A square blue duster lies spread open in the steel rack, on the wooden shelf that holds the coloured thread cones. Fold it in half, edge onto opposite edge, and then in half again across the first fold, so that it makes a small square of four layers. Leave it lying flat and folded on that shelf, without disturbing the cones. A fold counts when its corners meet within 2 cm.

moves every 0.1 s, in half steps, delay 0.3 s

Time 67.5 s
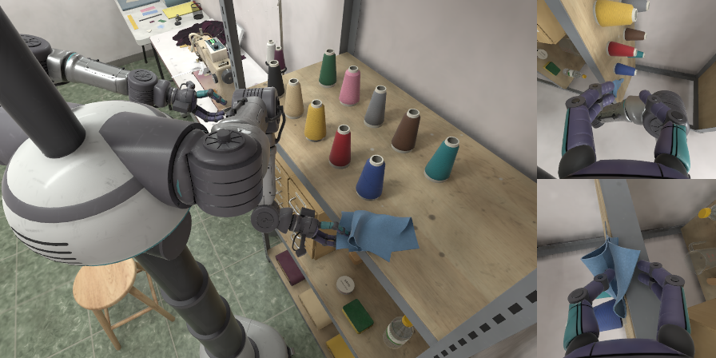C550 R527656334594526479475597506021t500483596i508516597m492516597e486595369 L463611393594534492534406497025t500519596i508482596m492482597e371577397

Rt500505500i500494500m500494500
Rt500505500i500494500m500494500
Rt500505500i500494500m500494500
Rt500505500i500494500m500494500
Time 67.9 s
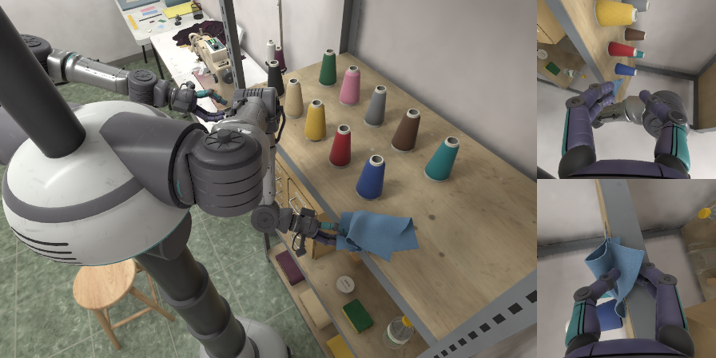C550 R527656334594526479475597506008t500490596i508508597m492509597e486595369 L464611393594534492534406497025t500519596i508482596m492482597e371577397

Rt500506499i500493499m500494499
Rt500506499m500494499
Rt500507499
Rt500510495i500491495m500492496
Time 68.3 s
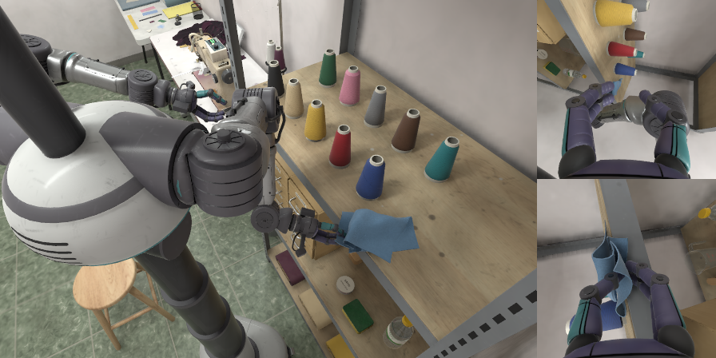C550 R527656334594526479475597506000t500494597i508504598m492504597e486595369 L464611393594534492534406497025t500519596i508482596m492482597e371577397

Rt500523484i500479487m500481488
Rt500531471i500471478m500473479
Rt500532468i500470476m500473478
Rt500530470i500470476m500477480
Rt500529471m500477481
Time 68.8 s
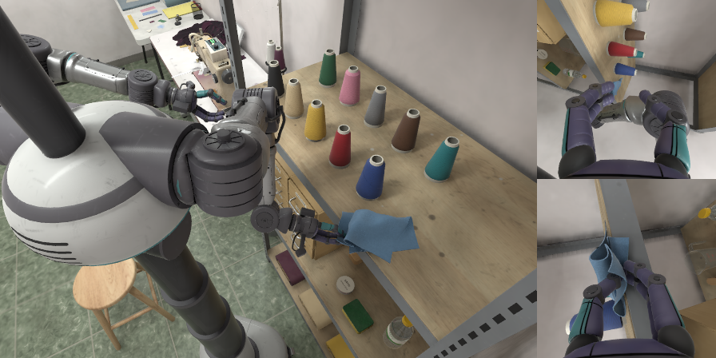C550 R527656334594526479475597506000t500497596i508502598m492499596e486595369 L464611393594534492534406497025t500519596i508482596m492482597e371577397

hold
hold
R494482508500504500500e512482504
R487468518500508500500e520460511
R483468531500514500500e518452511
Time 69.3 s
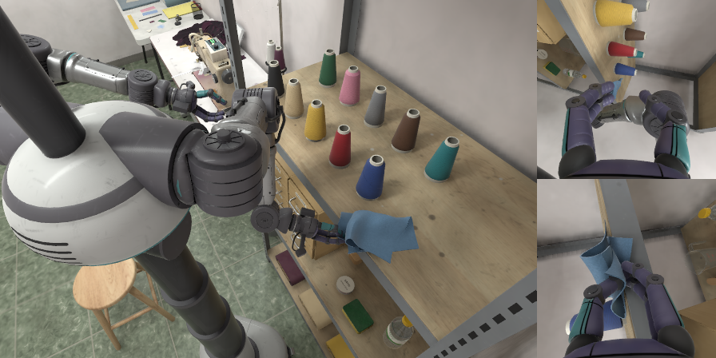C550 R527656334594526479475597506000t500498595i508500597m492497595e486595369 L464611393594534492534406497025t500519596i508482596m492482597e371577397

R479476541500520500500e512456508
R478484549500522500500i500472477
R478492553500522500500
R480500551500522500500
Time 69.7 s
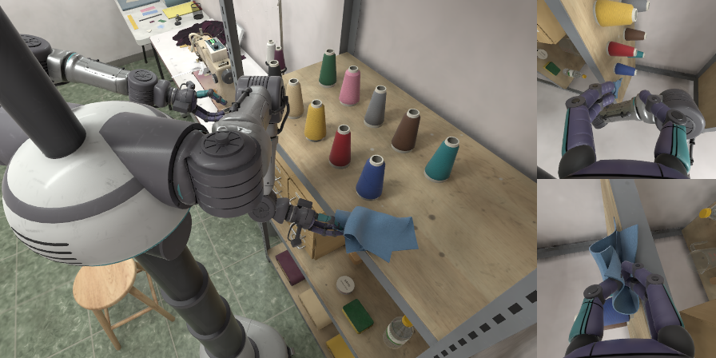C550 R524651337593526474475597508000t500498595i508500597m492497595e489589370 L464611393594534492534406497025t500519596i508482596m492482597e371577397

R480506547500518500500
R483516537500514500500
R485520527500510500500t500528472
R491512516
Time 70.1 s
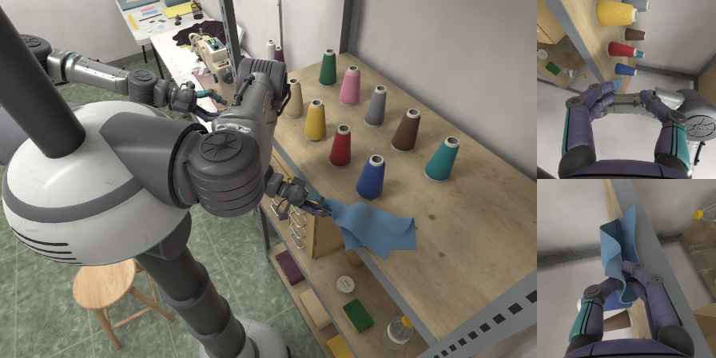C550 R520649348587526459477597512000t500499595i508500597m492497596e490583371 L463611393594534492534406497025t500519596i508482596m492482597e371577397

R498504506m500477480
hold
hold
R504492500t500527473m500477481
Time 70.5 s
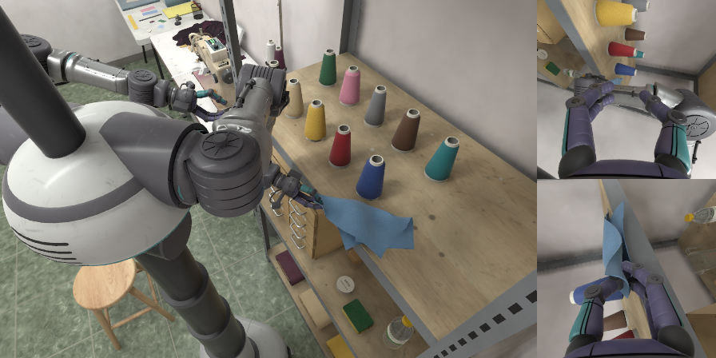C550 R516652354584526452477596513000t500499595i508500597m492497596e489586371 L464611393594534492534406497025t500519596i508482596m492482597e371577397

R506486502t500519484i500483487m500487489
R506488502t500499498i500506498m500510500
R502494500t500478501i500523499m500525501
R500494500t500473502i500525500m500526502
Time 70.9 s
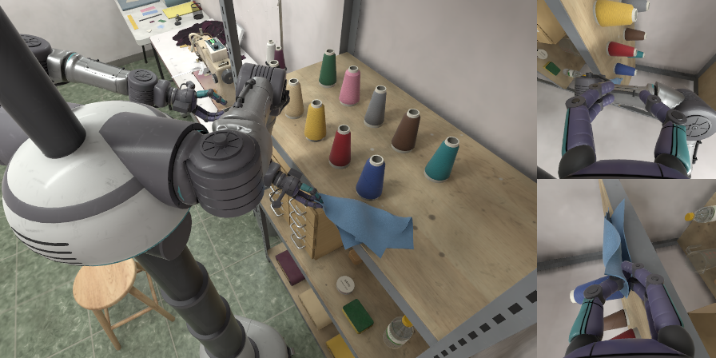C550 R517651354584526453477596513000t500499595i508500597m492497596e489586371 L464611393594534492534406497025t500519596i508482596m492482597e371577397

R500492500t500472501i500523500m500527500
R500492498t500488500i500511500m500514500
R498494500t500497500i500503500m500509499
R492496504t500502500i500499500m500501500
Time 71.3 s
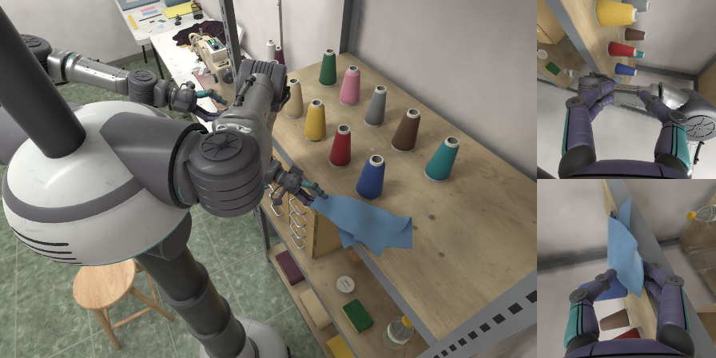C550 R517650355584526453477596513034t500476596i508523597m492521597e489583371 L464611393594534492534406497025t500519596i508482596m492482597e371577397

R484498507m500498500
R474502513
R467506517t500501500
R463506519e486512500
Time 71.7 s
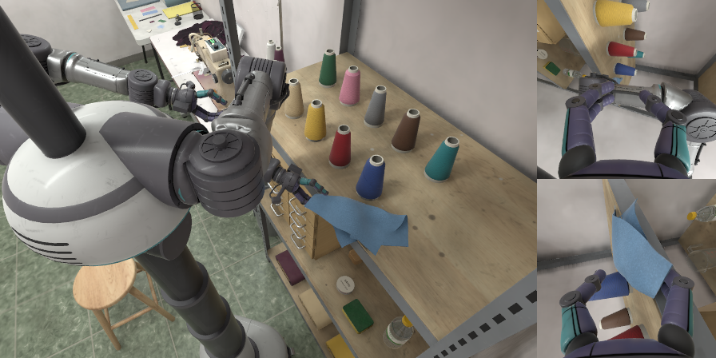C550 R516649355584526452477596513043t500473596i508526597m492528597e489583371 L464611393594534492534406497025t500519596i508482596m492482597e371577397

R463504519m500499500
R476502511
hold
hold
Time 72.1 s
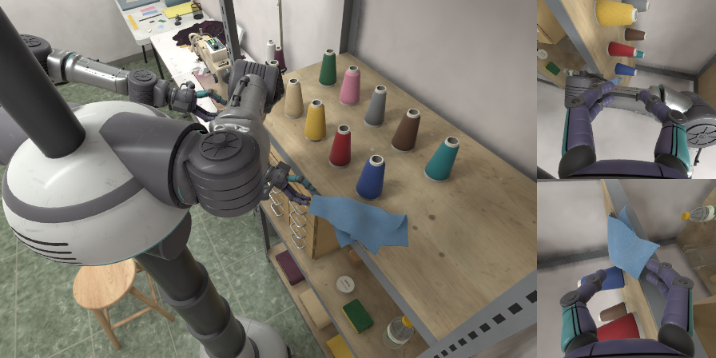C550 R509650359584526452477596513041t500474596i508526597m492526597e486584372 L463611393594534492534406497025t500519596i508482596m492482597e371577397

hold
hold
hold
hold
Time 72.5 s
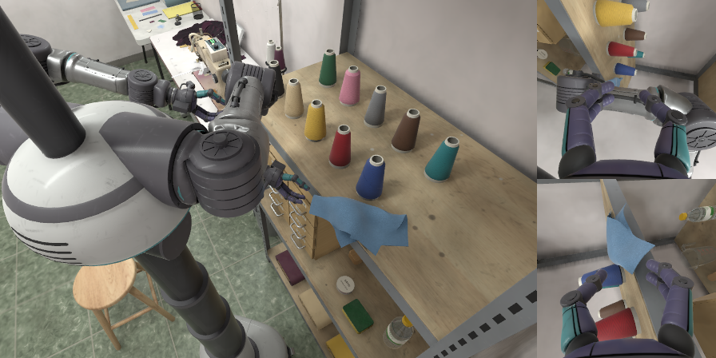C550 R507650360584526452477596513040t500474596i508526597m492526597e484585372 L464611393594534492534406497025t500519596i508482596m492482597e371577397

R483492477500484498500e494496502 Lt500504500i500496500m500496500
R467486457500468498500e490494502 Lt500507500i500493500m500492500
R472484449500462500500e496500500
R486486451500462500500e506514496 Lm500495500
R502492454500462500500e500520496
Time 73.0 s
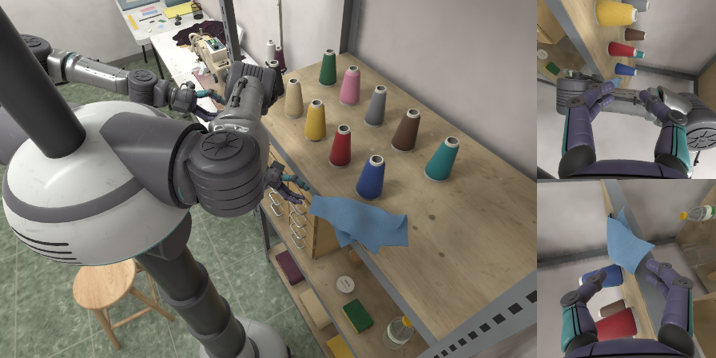C550 R506649358586526456477597512040t500474596i508526597m492526597e484585372 L464611393594534492534406497026t500520596i508482596m492482597e371577397

R515494459500462498500
R523496459500462498500e488524496
R525496459500464498500e502536490
R525496459500464500500e502540488
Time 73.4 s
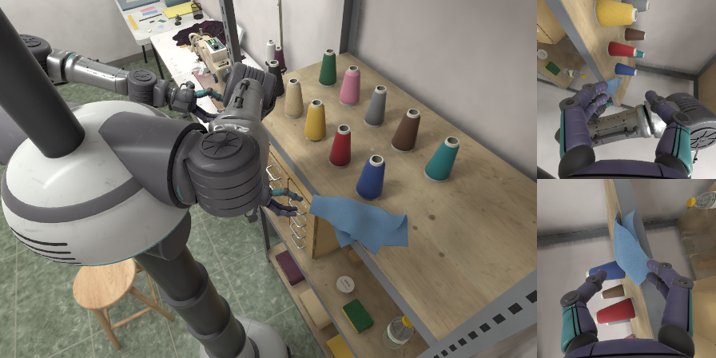C550 R503647347596526485475597505040t500474596i508526597m492526597e482588371 L464611393594534492534406497039t500526596i508476596m492475597e371577397

R527496459500462500500e492546486
R527494459500462500500e487552480
R527492459500462498500
R527492459500462498500
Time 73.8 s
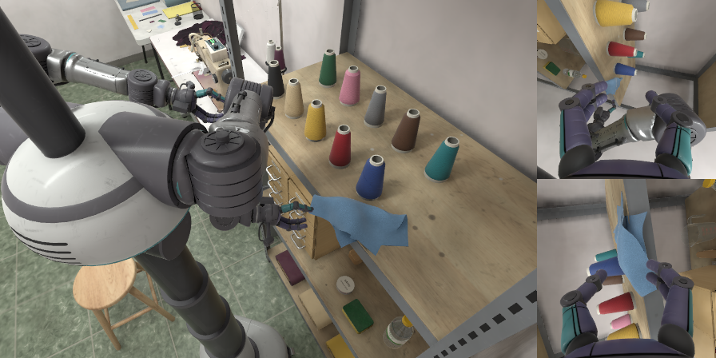C550 R508646340597525509475597499040t500474596i508526597m492526597e482593370 L463611393594534492533406497039t500526596i508475596m492475597e371577397

R527494459500462498500 L502502494
R529492461500462500500 L515524473500502498500
R529490461500462500500e492568444 L530546447498504494500
R529490461500464498500e476568431 L538558433498504492500e532594493
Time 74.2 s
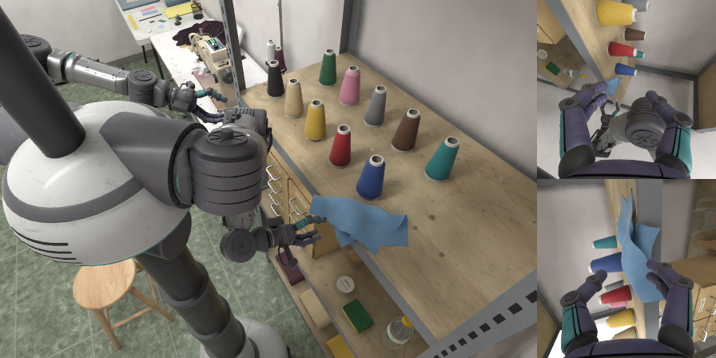C550 R514645332590524536478597492040t500474596i508526597m492526597e479606364 L463611393594534492533406497039t500526596i508475596m492475597e371577397

R529490463502464498500e469564419 L538558433498502492500
R527490463502462498500e473560409 L538558433498502492500
R527488463500462498500e484554399 L542556435500504490500
R529488463500462498500e494544396 L544550440500504492500
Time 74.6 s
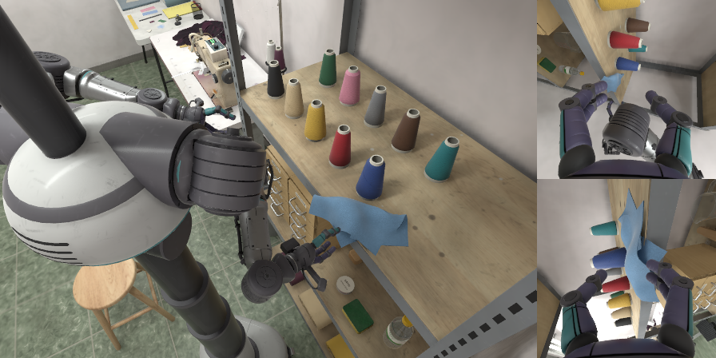C550 R520643324577523559481597486040t500474596i508526597m492526597e477620352 L469619384595530490530405497039t500526596i508475596m492475597e376589397

R531488463500462500500e504534392 L546542448500502494500
R529490463500462500500e514524392 L546538454500502496500
R527490465500466500500e519514401 L548534458498502496500
R517492479500478500500e512504438 L548532458498502496500
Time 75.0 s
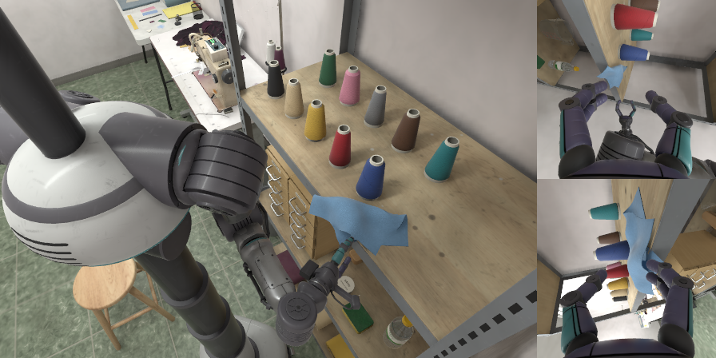C550 R526641317558522579487597482040t500474596i508526597m492526597e473632331 L478631371596524488524403497039t500526596i508475596m492475597e384608391

L550532458500502494500
R500500500 L549532460500502494500
L545530464
L527518475
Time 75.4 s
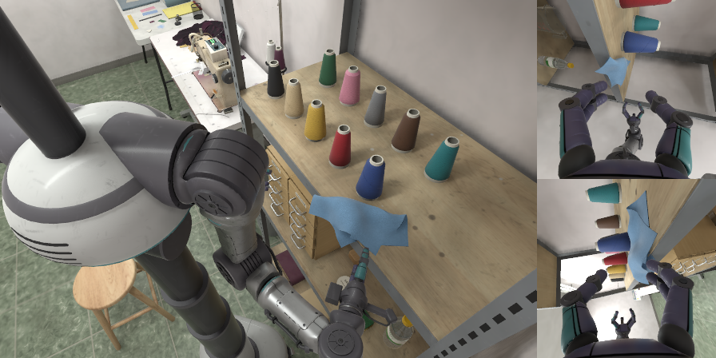C550 R531639311537523590491597479040t500474596i508526597m492526597e476635312 L488639361597521486521402498039t500526596i508475596m492475597e394618383

L510506490
hold
hold
L498500500
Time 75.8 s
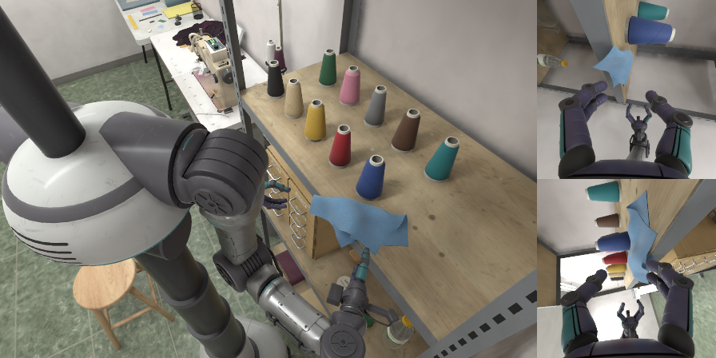C550 R531639311537523590491597479040t500474596i508526597m492526597e476635312 L497644354597518485518402498039t500526596i508475596m492475597e402625373

hold
R500504500 L500504500500500498500
R500516500e500518500 L500518500e498518498
R500534500e500536500 L498534500e500534502
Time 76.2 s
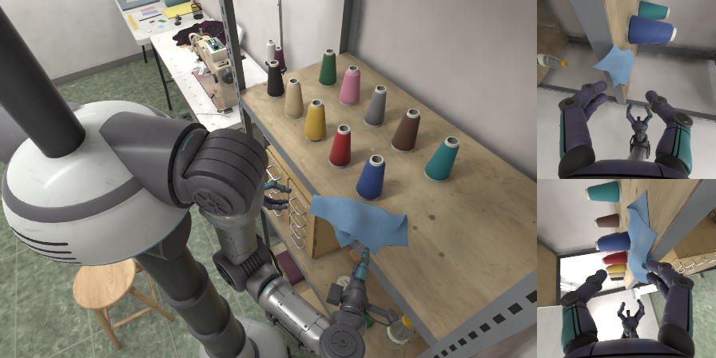C550 R531639311537523590491597479040t500474596i508526597m492526597e476635312 L497645354597518485518402498039t500526596i508475596m492475597e403625373

R500544500e500546500 L500544500e500544502
R500546500e500544500 L500546502e500546498
R500540500e500542500 L500540500e500542502
R500526500e500534500 L500526500e502530506
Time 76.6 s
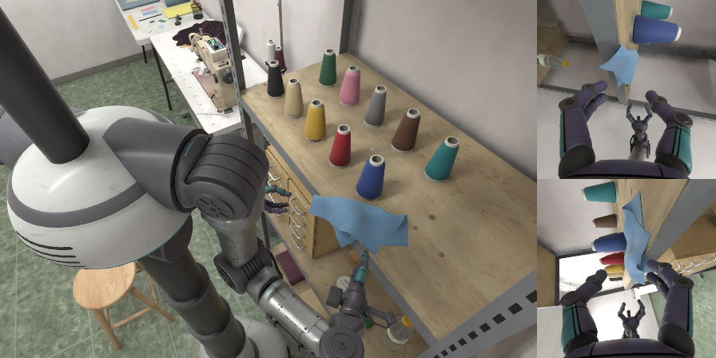C550 R531644311537522590491597479040t500474596i508526597m492526597e476641312 L497650353597518485517402498039t500526596i508475596m492475597e402631372

L500510500e502512506
Le500502502
hold
hold
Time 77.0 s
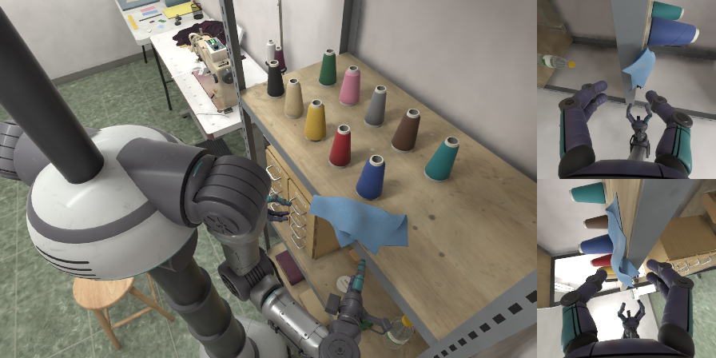C550 R531651311537522590491597479040t500474596i508526597m492526597e476647312 L497657353597518486517402498039t500526596i508475596m492475597e402637372

L524502499498502490500
L548504498497502482500
L552506496497500482500
R500500498 L546506496498498486500
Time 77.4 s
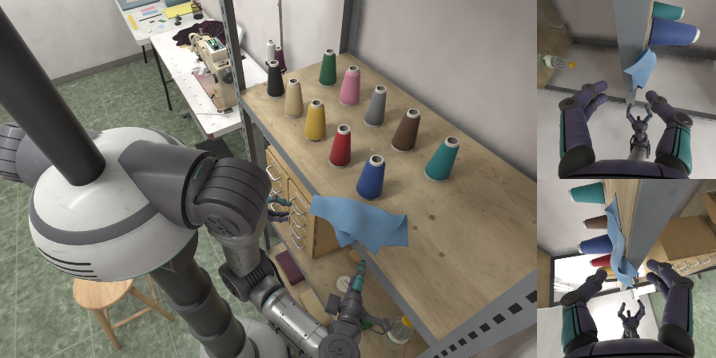C550 R531651311537523590491597479040t500474596i508526597m492526597e477648312 L497657353597518486517402497039t500526596i508475596m492475597e402637373

L536504495498500492500
L528500497
L524498497500500498500
L522498497
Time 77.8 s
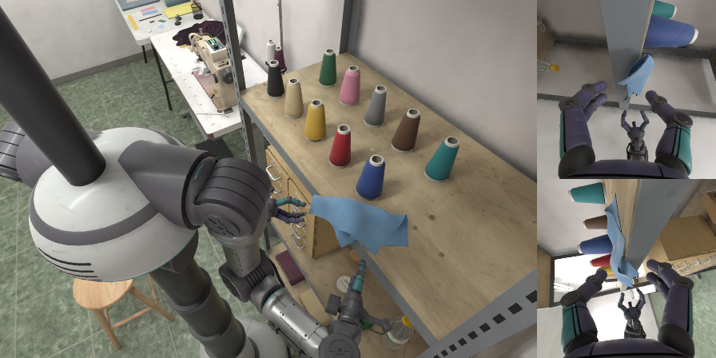C550 R531651310537522590491597479040t500474596i508526597m492526597e476648312 L508658353599505485505400500039t500526596i508475596m492475597e413642356

L514498496
hold
hold
hold
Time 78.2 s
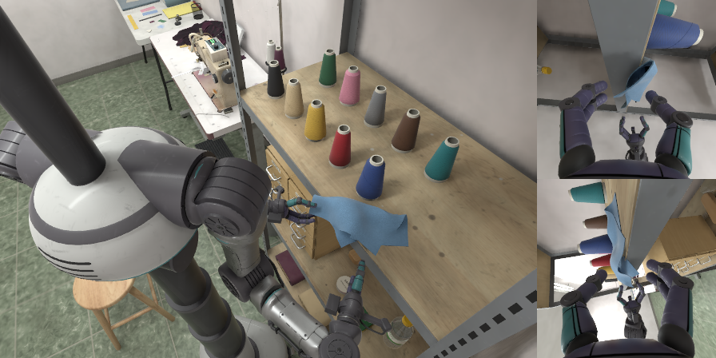C550 R531651311537523590491597479040t500474596i508526597m492526597e476648312 L513658352599503484503400500039t500526596i508475596m492475597e417641354

Lt500497500i500503500m500503500
Lt500495500i500505500m500505500
hold
Lt500495500i500504500m500505500
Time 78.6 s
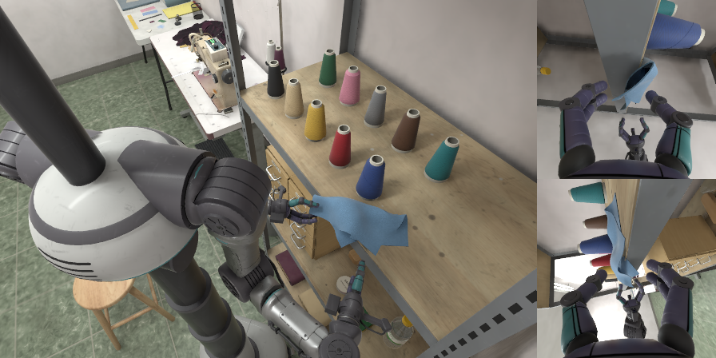C550 R531651311537523590491597479040t500474596i508526597m492526597e476648312 L513658352599503485503400500039t500526596i508475596m492475597e418640354

Lt500495500i500505500m500505500
Lt500495500m500505500
Lt500495500i500504500m500505500
Lt500495500i500504500m500505500
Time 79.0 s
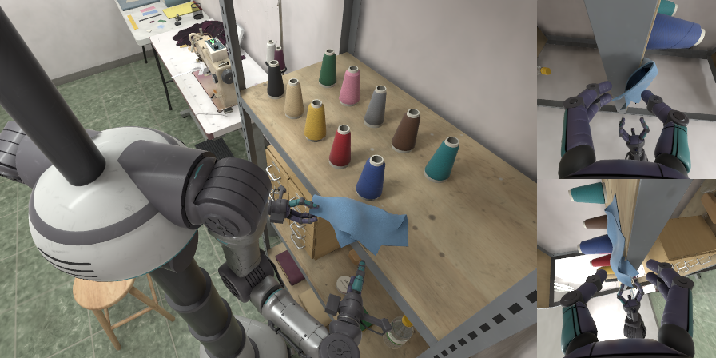C550 R531651311537523590491597479040t500474596i508526597m492526597e476648312 L513658352599504485504400500029t500520596i508480596m492480597e418640354

Lt500496500i500504500m500505500
Lt500496500i500504500m500505500
Lt500496500i500504500m500505500
Lt500496500i500504500m500505500
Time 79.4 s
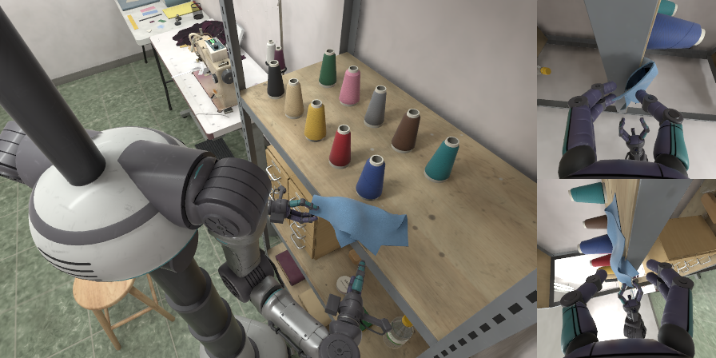C550 R531651311537522590491597479040t500474596i508526597m492526597e476648312 L513658352599504485504400500018t500514596i508485596m492486597e418640354

Lt500496500i500504500m500505500
Lt500496500i500504500m500505500
Lt500496500i500504500m500505500
Lt500495500i500504500m500505500
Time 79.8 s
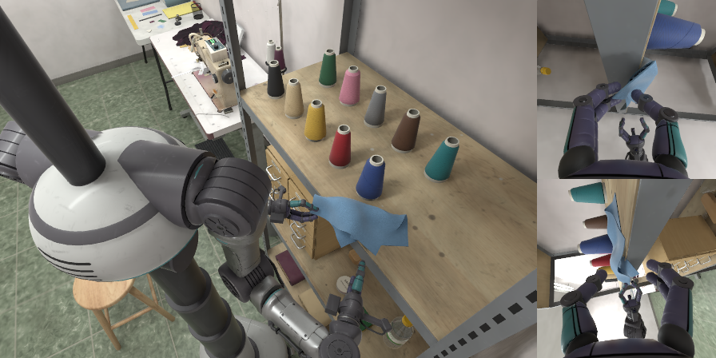C550 R531651311537522590491597479040t500474596i508526597m492526597e476648312 L513658352599504485504400500008t500510596i508489596m492491597e418640354

Lt500495500i500504500m500505500
Lt500495500i500505500m500506500
Lt500494499i500505500m500507499
Lt500493499i500506500
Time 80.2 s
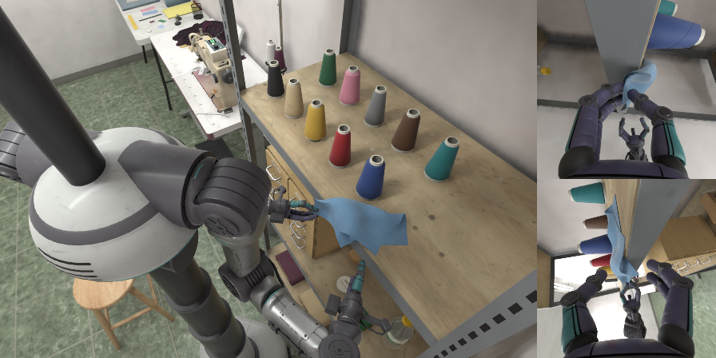C550 R531651311537522590491597479040t500474596i508526597m492526597e476648312 L513658352599504485504400500000t500506596i508493597m492496597e418640354

Lt500497498i500507499
Lt500497498i500508498
Lt500482490i500514493m500515492
Lt500470478i500522485m500524484
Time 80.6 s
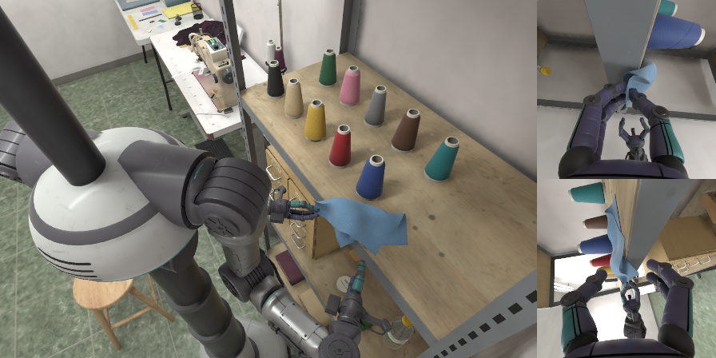C550 R531651311537522590491597479040t500474596i508526597m492526597e476648312 L513658352599504485504400500000t500506598i508495599m492497599e418640354

Lt500465466i500527478m500529476
Lt500467467i500525479
hold
hold
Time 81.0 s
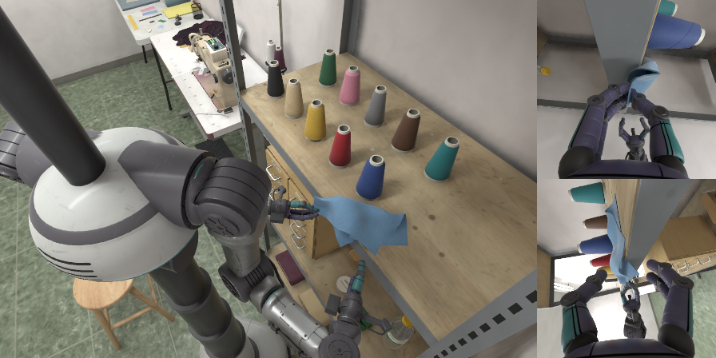C550 R531651311537522590491597479040t500474596i508526597m492526597e476648312 L513658352599504485504400500000t500505597i508499597m492500597e418641354

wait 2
R496498506500498500500t500503500i500496500m500497500 L496478496502498508500
R492498512498496500500t500505500i500495500m500495500e486498500 L490458490502496514500
R489498516498494500500i500495500m500495500e482498495 L484452485502496514500
R489496516498494500500t500505500i500495500m500495500e482498493 L484456485501498516500
R492496514498494502500t500505500i500495500m500495500e484498495 L486456486501498518500
R492496514498494502500i500497499m500497499e484498495 L486456486501496518500
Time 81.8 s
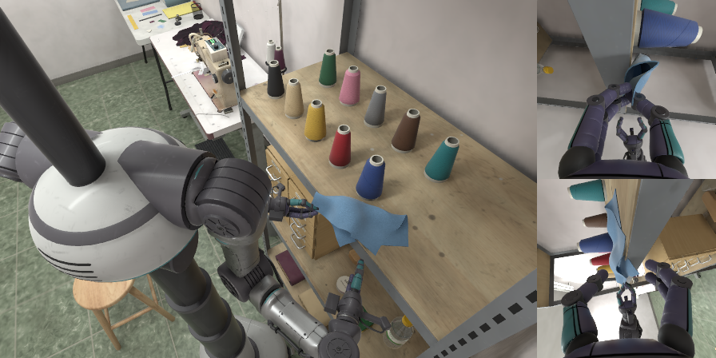C550 R530651312535523591492597478034t500477596i508522597m492523597e474647312 L512652351599510487510400499000t500504597i508499596m492501597e416637366

R490498514498494500500t500515495i500488497m500488497e484498495 L486456486503496516500
R490498514498494500500t500501500i500498500m500498500e484498495 L486458486503498516500
R494498508t500508498i500493499m500493499 L490472492502498510500
Rt500494502i500504501m500503501
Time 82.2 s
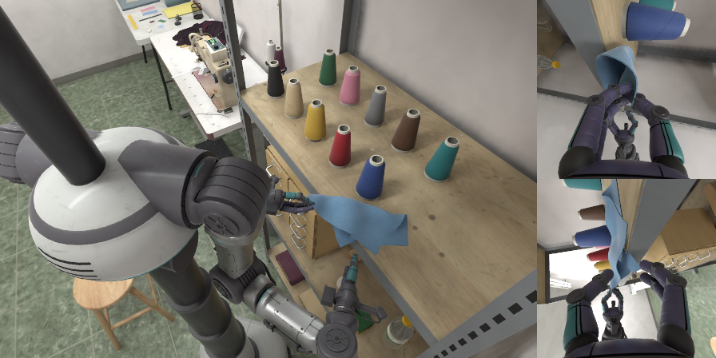C550 R528650315531525592492597477024t500482596i508517597m492518596e471647311 L509643348597522489522402498000t500504597i508499596m492500598e419624380

Rm500503501
hold
hold
hold
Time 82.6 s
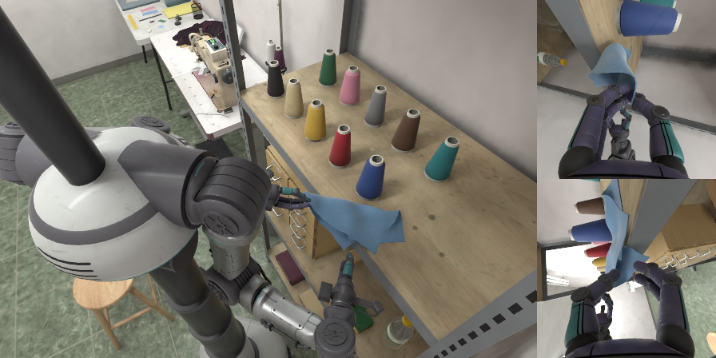C550 R527650317529525592492597476013t500488595i508512596m492512596e470647310 L507639346596528490528404498000t500504597i508499596m492500598e421620382

hold
L500500498
hold
Re512502514
Re517502523
R500500510
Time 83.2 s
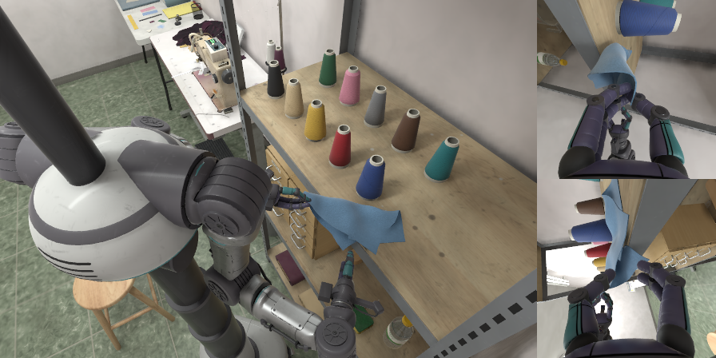C550 R527650317529525592492597476022t500483596i508516596m492516597e470647310 L507639346596527490527404498000t500504597i508499596m492500598e421620382

R499500528502498498500
R499500542504498498500e497498534
R500502544504498498500e502498544
R503502540e507496542
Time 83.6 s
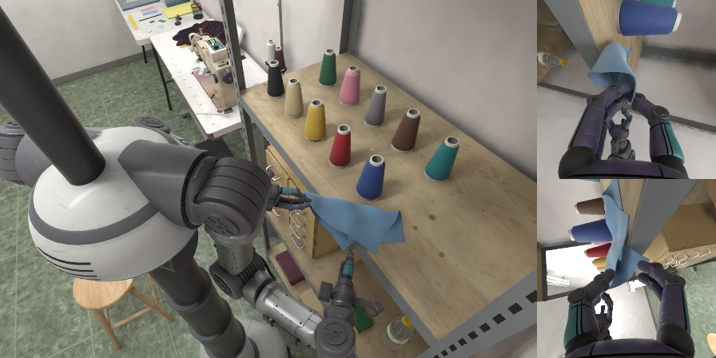C550 R527650317529525592492597476022t500483596i508516596m492516597e472647313 L507639346596527490527404498000t500504597i508499596m492500598e421620382

R507500534
R511496528
R513494524
R515492521498500500500
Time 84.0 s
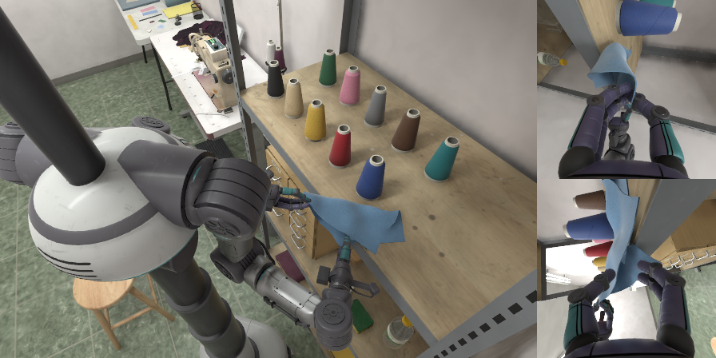C550 R527650327528523593494597478022t500483596i508516596m492516597e472646323 L507639346596527490527404498000t500504597i508499596m492500598e421620382

R518492515496502502500e506500500
R520490509492504504500e504502494
R522490501492506504500e506504490
R522492495492508502500i500502501e506504486
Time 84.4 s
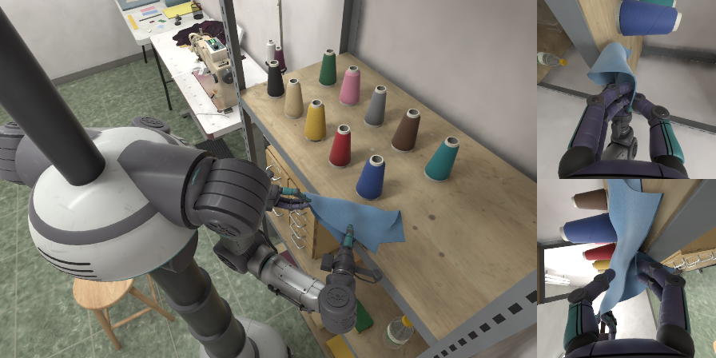C550 R530649332528523593494597477022t500483596i508516596m492516597e473646325 L507639346596527490527404498000t500504597i508499596m492500598e421620382

R522494491492510502500e505504484
R520496489494510502500e505504484
R519498485496510502500i500502501e505502484
R517498485496510502500i500501500e503502484
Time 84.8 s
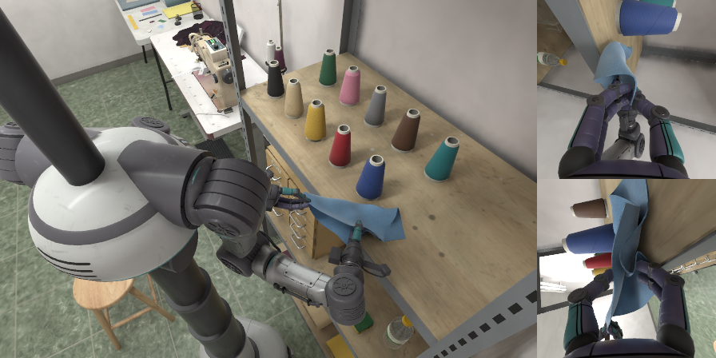C550 R534648332532529590491596472021t500483596i508515596m492516597e475646323 L507639346596527490527404498000t500504597i508499596m492500598e421620382

R516500487498510502500e503502484
R514500488498508500500i500499499e502502488
Re500500494
R502498498500502500500
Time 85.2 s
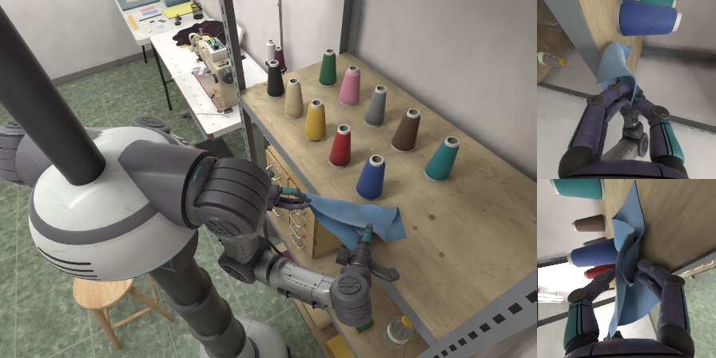C550 R538647329538533586487594469022t500483596i508517597m492516597e476647320 L507639346596527490527404498000t500504597i508499596m492500598e421620382

hold
hold
hold
R492500490502496500500 L502488500500498504500
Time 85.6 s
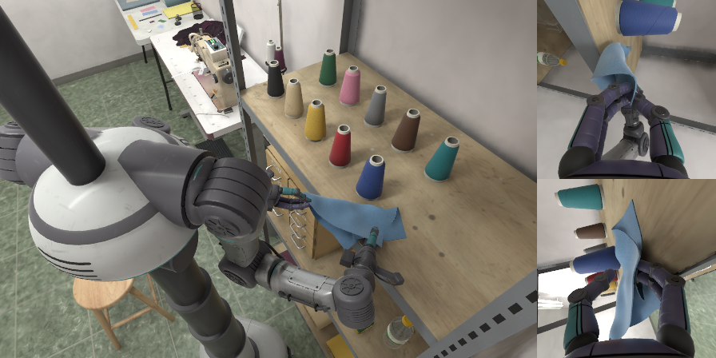C550 R540647328541534585486594469022t500483596i508516596m492516597e476647318 L507639346596527490527404498000t500504597i508499596m492500598e421620382

R485500481504494498500e489502472 L506476500500498506500
R481500477504492498500e483500461 L508472498502496508500
R479498479506490498500e485498467 L506472498502496508500
R475496483510490496500e483498471 L506470498500496508500
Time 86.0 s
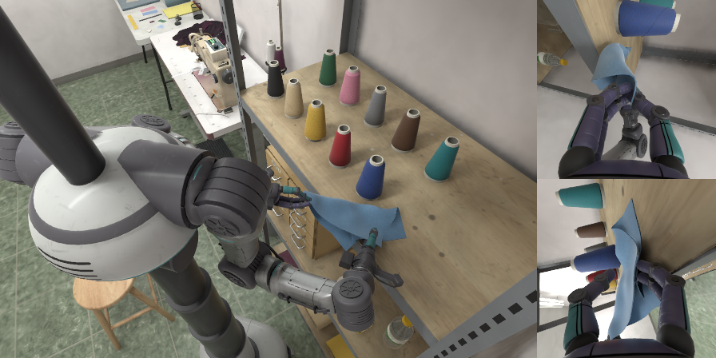C550 R539647327540533586486594470022t500483596i508516596m492516597e476647317 L508637346595529491529404498000t500504597i508499596m492500598e422619382

R470496487512488494500e481498479 L506472500500496508500
R468496489512488496500e484498487 L508472500502496506500
R470494491510488496500e492498500 L506474498502498506500
R480496493506492496500e498500504 L504484498
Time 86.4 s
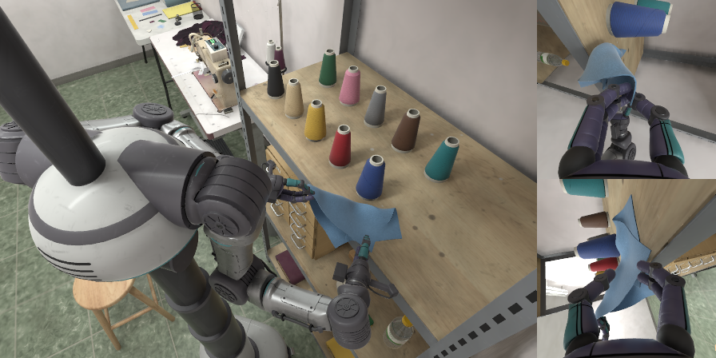C550 R534647323534527590490596474022t500483596i508516596m492516597e472647310 L509631346594534494534406498000t500504597i508499596m492500598e426613384

L502494500500500502500
hold
hold
hold
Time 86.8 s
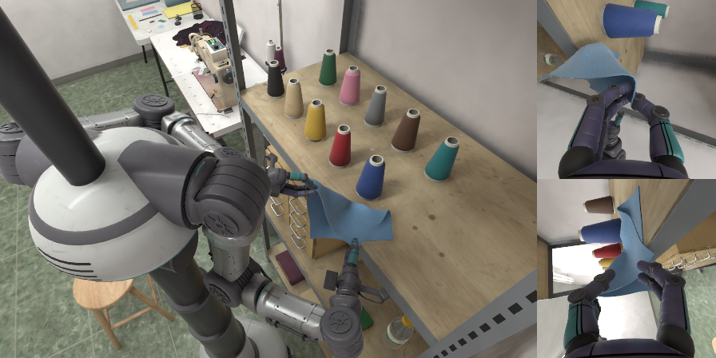C550 R529646321528521594495598480022t500483596i508516596m492516597e470647309 L510627346593538495538407498000t500504597i508499596m492500598e429608384

hold
hold
hold
hold
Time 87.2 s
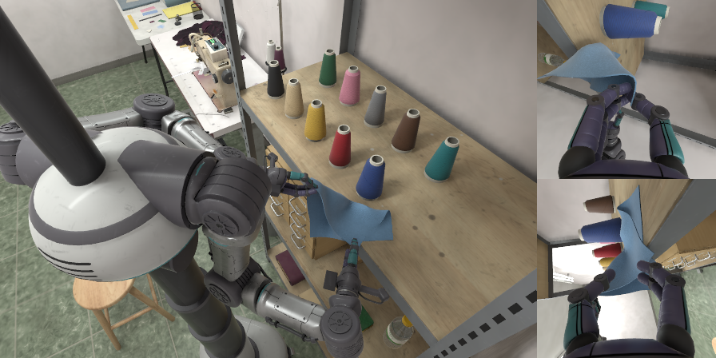C550 R529646321528521594495598480022t500483596i508516596m492516597e470647309 L510627346592538495538407498000t500504597i508499596m492500598e429608384

hold
R494510496504498500500t500496500i500504500m500504500e502500508 L492498492
R486522492506498500500e500500510 L488498486
R484528489506496498500e498500510 L487500484
R484528487506496498500e498500504 L487500484
R484526487506496498500e502500504 L485498483
R484524489504498498500e500500502 L487498484
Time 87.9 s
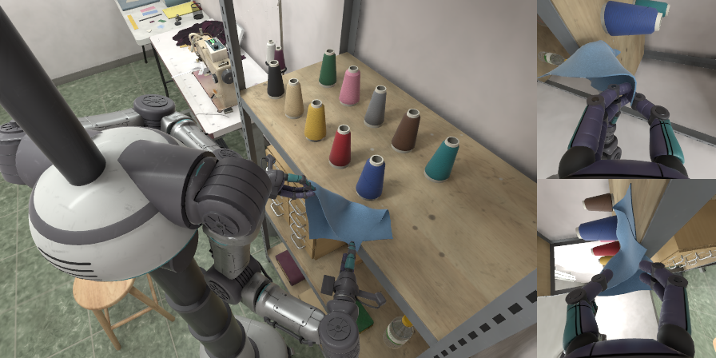C550 R527649320527518594495598482028t500480596i508519596m492519597e470647311 L509627344592538495538407498000t500504597i508499596m492500598e429608384

R490516494 L492500490
hold
R500500500500498500500
hold
